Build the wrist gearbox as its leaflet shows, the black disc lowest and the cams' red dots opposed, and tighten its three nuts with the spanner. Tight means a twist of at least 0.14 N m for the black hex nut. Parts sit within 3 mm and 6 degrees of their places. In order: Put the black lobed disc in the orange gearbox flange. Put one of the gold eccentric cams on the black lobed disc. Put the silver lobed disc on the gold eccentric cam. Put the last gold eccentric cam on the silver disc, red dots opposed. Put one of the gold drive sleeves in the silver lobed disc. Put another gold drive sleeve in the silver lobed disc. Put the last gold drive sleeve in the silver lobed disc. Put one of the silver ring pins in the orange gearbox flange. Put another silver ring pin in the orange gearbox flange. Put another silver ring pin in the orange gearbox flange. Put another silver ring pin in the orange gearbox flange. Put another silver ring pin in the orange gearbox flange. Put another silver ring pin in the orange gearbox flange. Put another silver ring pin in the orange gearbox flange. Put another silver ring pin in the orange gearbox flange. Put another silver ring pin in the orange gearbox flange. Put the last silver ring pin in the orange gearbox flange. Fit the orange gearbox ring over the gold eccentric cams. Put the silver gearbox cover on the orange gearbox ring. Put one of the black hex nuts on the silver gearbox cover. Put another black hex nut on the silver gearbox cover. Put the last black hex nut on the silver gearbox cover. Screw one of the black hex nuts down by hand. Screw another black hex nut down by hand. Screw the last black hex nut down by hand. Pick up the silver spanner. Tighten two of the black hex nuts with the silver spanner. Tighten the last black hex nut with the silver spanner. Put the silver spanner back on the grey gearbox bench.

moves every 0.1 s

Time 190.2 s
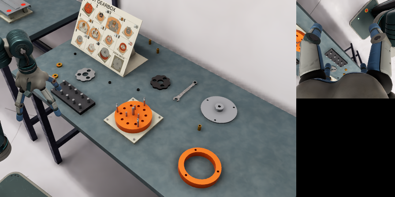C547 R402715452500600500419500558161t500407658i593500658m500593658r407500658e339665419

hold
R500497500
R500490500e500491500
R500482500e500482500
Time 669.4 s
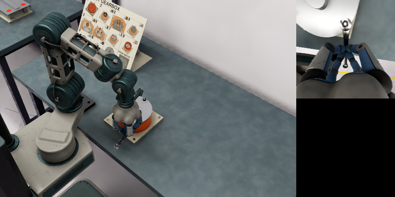C547 R482752447500600500523500403007t500487657i514500658m500513658r488500658e424650469

R498500499501494501500
R496500495
R494499489501497502500
R492497487
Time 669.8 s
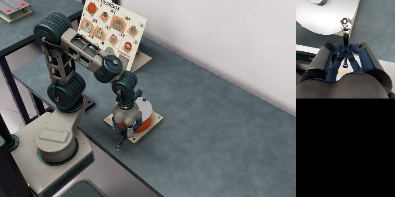C547 R482752444500600500527500404007t500487657i514500658m500513658r488500658e425650469

R493494488
R495486494
R498479499500497500500
R492480509500495500500
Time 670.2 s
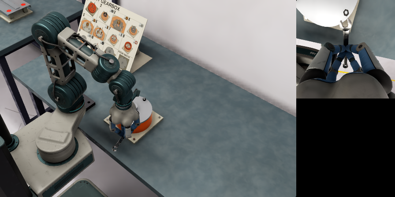C547 R479746441499600501529501404007t500487657i514500658m500513658r488500658e422650470

R483484518500493500500
R473491529500489501500
R467499535500487501500
R469507533500488500500e461501499
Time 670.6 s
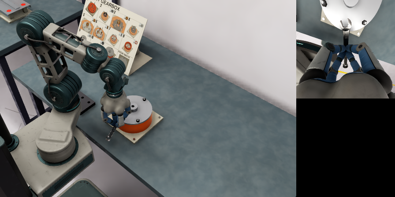C547 R469742452499600500543501410007t500487657i514500658m500513658r488500658e407651474

R475511526500491500500e472499492
R485516514501495501500e490497491
R494518506501498500500e502498493
R500512502500499500500
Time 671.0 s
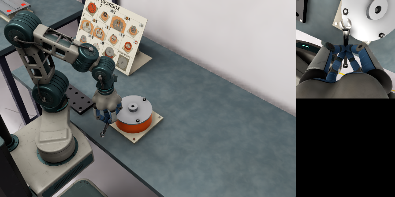C547 R462748459498600501551501414007t500487657i514500658m500513658r488500658e400650471

hold
hold
hold
R502501500500499500500
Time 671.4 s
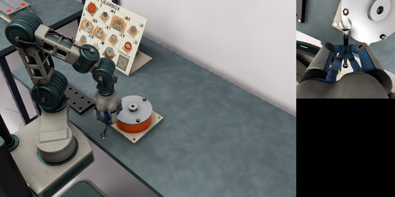C547 R462750460499600500551501414007t500487657i514500658m500513658r488500658e401650471

R504502502500498500500
R505503502500498499500
R504503503500498499500
R502503504
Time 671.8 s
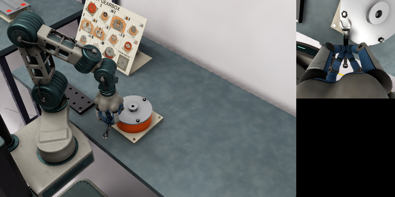C547 R464751461499600500554500416007t500487657i514500658m500513658r488500658e403650470

R501503504
R500502504
R500501505
R500500507
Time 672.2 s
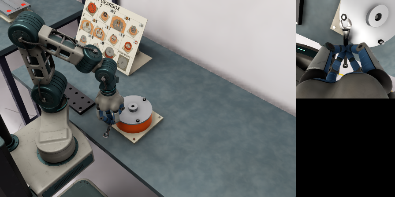C547 R465752462500600500553500415007t500487657i514500658m500513658r488500658e403650470

R499500508
R499500509
R501500500
R501500500
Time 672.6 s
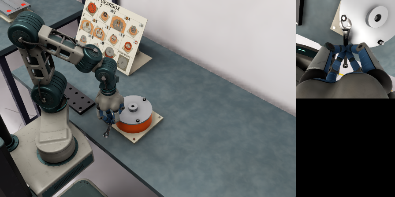C547 R465752462499600500553500415007t500487657i514500658m500513658r488500658e403650470

hold
hold
hold
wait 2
R498500501501501500500
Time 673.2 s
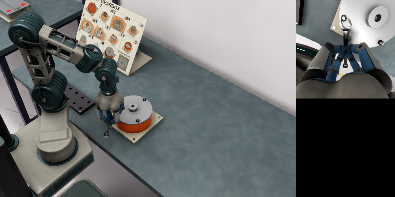C547 R465752462499600500553500416007t500487657i514500658m500513658r488500658e403650470

R496500502501504500500
R493499503500507500500
R492499503500509500500
R492499503500509501500
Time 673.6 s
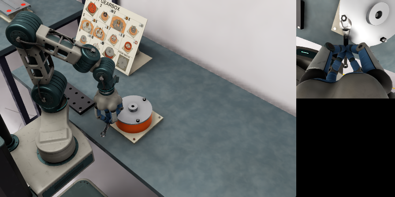C547 R462752463500600500545500411007t500487657i514500658m500513658r488500658e401650470

R492500503501509501500
R493501504501509500500
R493500504500509500500
R494499504500507500500
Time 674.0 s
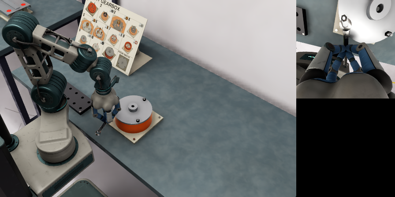C547 R460752464500600500532500405007t500487657i514500658m500513658r488500658e398650470

hold
R499500501
hold
hold
hold
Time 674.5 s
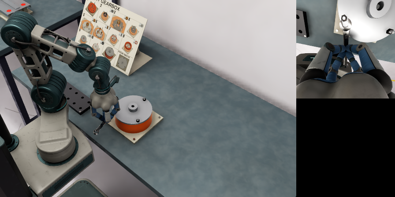C547 R459752464500600500529500404007t500487657i514500658m500513658r488500658e397650471

R499499502500501501500
R496499503500505501500
R494500505500508500500
R493500505500509500500
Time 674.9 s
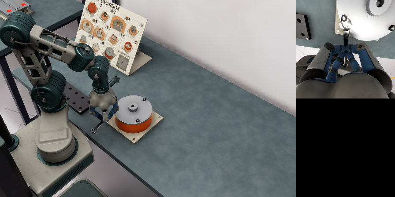C547 R457752465499600500520500402007t500487657i514500658m500513658r488500658e396650470

R493499505500509500500
R494500506500509500500
R494500506501508500500
R495500506501508500500
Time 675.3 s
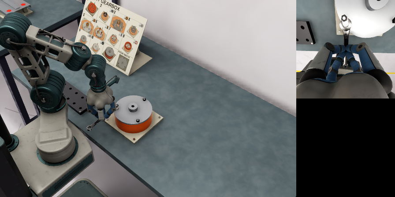C547 R455752467500600500506500400007t500487657i514500658m500513658r488500658e393651470

R495499505500507501500
hold
hold
R500500501501499500500
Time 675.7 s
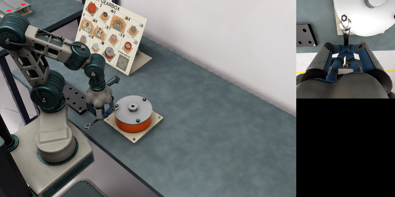C547 R454752468499600500501500400007t500487657i514500658m500513658r488500658e391651470

hold
hold
hold
R498500503500502500500
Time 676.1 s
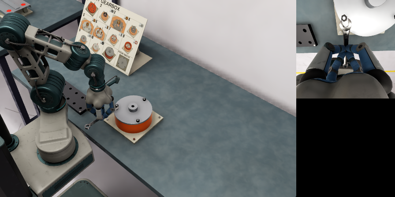C547 R454752468499600500500500400007t500487657i514500658m500513658r488500658e391651470

R496500505500506500500
R495499507500508500500
R495500507500509500500
R495500507501509500500
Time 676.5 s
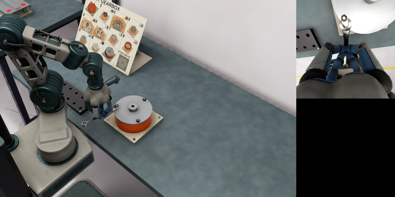C547 R452752470499600500487500401007t500487657i514500658m500513658r488500658e389651469

R495500508501509500500
R496500507500508500500
R497500507500507500500
R498499506500505500500
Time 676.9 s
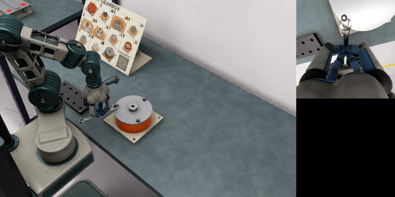C547 R450752472500600500475500403007t500487657i514500658m500513658r488500658e388651468

hold
hold
hold
R500500502501500500500
R499500505501504500500
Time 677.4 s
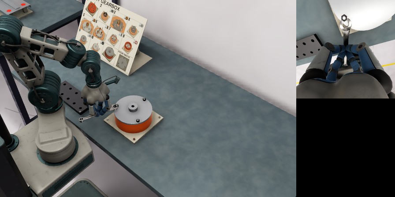C547 R450752473499600500472499404007t500487657i514500658m500513658r488500658e387651467

R498500507501507500500
R497499508500508500500
R498499508500508500500
R498500509501509500500
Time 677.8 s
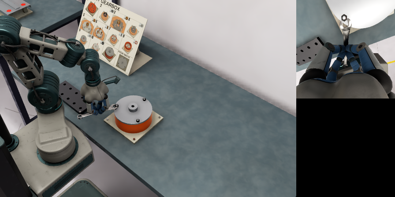C547 R448752475499600500460499408007t500487657i514500658m500513658r488500658e387651466

R498500509501509500500
R499499509500508500500
R499499507500506500500
R500500504
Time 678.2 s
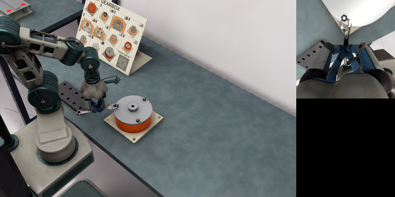C547 R448752478499600500449499414007t500487657i514500658m500513658r488500658e386651465

R500500503501500500500
hold
hold
R498499500
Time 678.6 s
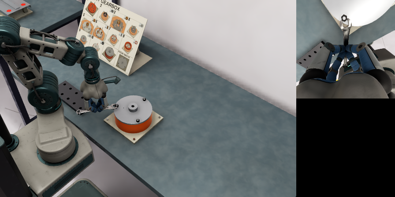C547 R447752478499600500447499415007t500487657i514500658m500513658r488500658e387651465

R495499498501498499500
R492497497
R492494497e490499494
R496486498e491498493
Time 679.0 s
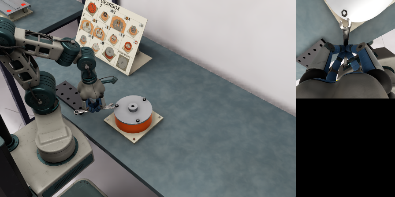C547 R445750477500600501448501414007t500487657i514500658m500513658r488500658e383651464

R499480499500497500500e491499492
R500479502500489500500e493499493
R501482504499479500500
R502489506499467500500
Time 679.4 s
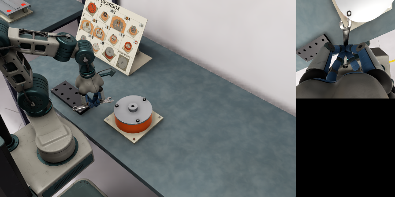C547 R445742478500600501462501407007t500487657i514500658m500513658r488500658e379651461

R502497507500457500500
R502501507500451500500
R502501508500450500500
R502500509500450500500
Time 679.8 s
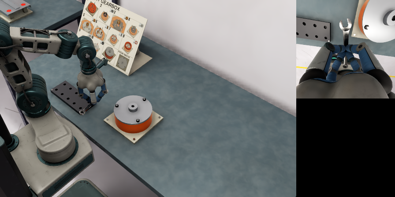C547 R445742481500600500529500404007t500487657i514500658m500513658r488500658e382650460

R502501508501449500500
R502501508501449499500
R502500508500449499500
R502500509500449500500
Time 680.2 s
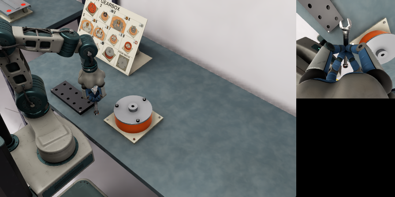C547 R446742484500600501581500442007t500487657i514500658m500513658r488500658e384650460

R502500509500449500500
R502500508500450500500
R502500507500450500500
R502501508500449500500
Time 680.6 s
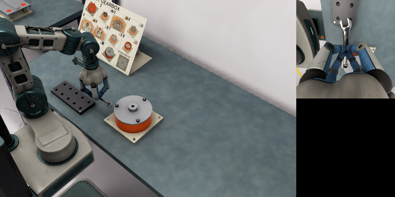C547 R447742488500600500598500521007t500487657i514500658m500513658r488500658e386650461

R502501509500449500500
R502500509500449500500
R502500508501449500500e506500498
R502500508501449499500
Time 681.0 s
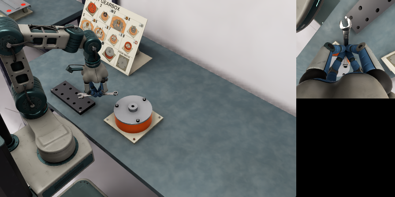C547 R448742492499600500556500583007t500487657i514500658m500513658r488500658e389650461

R501500507500449499500
R502500509500449499500
R502501509500449500500
R501500508500449500500
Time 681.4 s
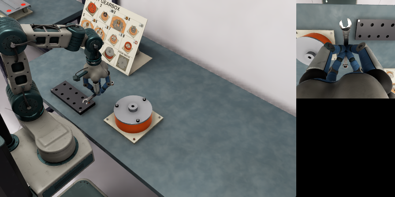C547 R449743495500600501485499599007t500487657i514500658m500513658r488500658e391650462

R502500508500449499500
R503500509500450499500
R502500508500450500500
R502500508500451500500
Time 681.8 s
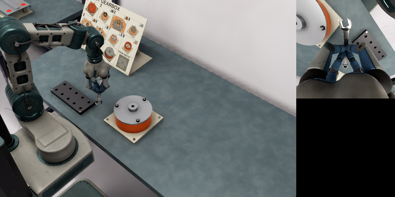C547 R450743499500600500422500562007t500487657i514500658m500513658r488500658e393650463

R502502507500453499500
R501506506500462499500
R501510504501472500500
R501515503501485500500e507504502
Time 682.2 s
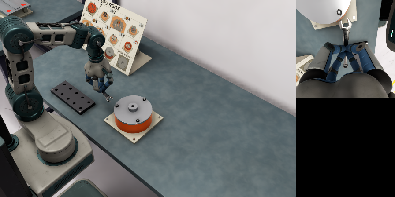C547 R450744501500600500401500515007t500487657i514500658m500513658r488500658e395650465

R500518501500494500500e507505502
R499512499
hold
hold
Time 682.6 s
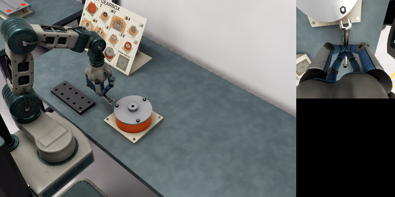C547 R450750502500600500400500505007t500487657i514500658m500513658r488500658e397652465

R500499500
hold
R501500500
R504500500500502500500
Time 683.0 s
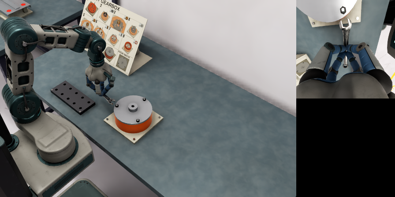C547 R450750502500600500400500505007t500487657i514500658m500513658r488500658e397652465

R506500500500503500500
R507500500500504500500
R505500499500503500500
R504501500500503500500
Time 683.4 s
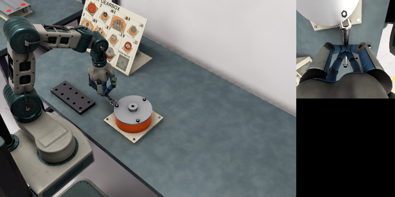C547 R453750502500600500401500510007t500487657i514500658m500513658r488500658e399652466

R503502500
R502502500
R500502500
R500503500
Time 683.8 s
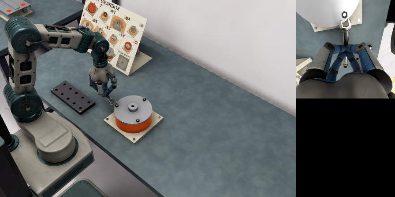C547 R453751502500600500401500512007t500487657i514500658m500513658r488500658e400652467

R500503500
R500503500
hold
hold
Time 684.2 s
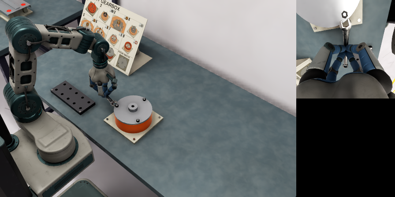C547 R453752502500600500401500512007t500487657i514500658m500513658r488500658e400652467

hold
R501499498
R502498497
R504498496
R505499496
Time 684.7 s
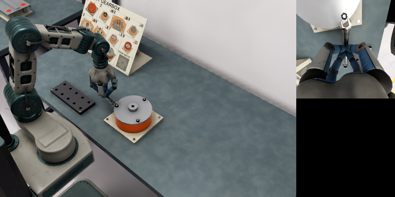C547 R454752501500600500401500511007t500487657i514500658m500513658r488500658e400652467

R506500496
R508500495
R509499495
R501500500500500500500
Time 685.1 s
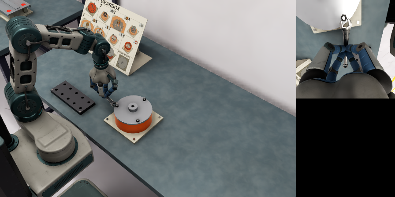C547 R454752500499600500401499511007t500488657i514500658m500513658r488500658e401652467

hold
R501500500
hold
hold
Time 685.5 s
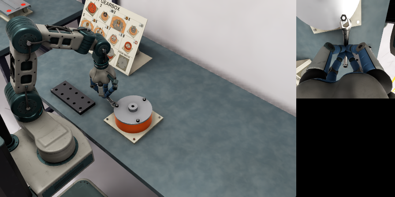C547 R454752500499600500401499512007t500487657i514500658m500513658r488500658e401652467

hold
R502499501500501499500
R505499503500505499500
R507500504500508499500
